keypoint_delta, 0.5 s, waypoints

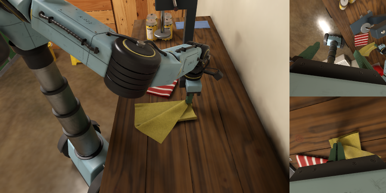R 136 542 505, 0 100 0, -2 0 -100, 2. L -154 109 927, 0 100 0, 67 0 -74, 110. Camera 1484, -5 71 70, 100 7 0

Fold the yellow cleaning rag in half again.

R502509501500499505501499496 L500500500
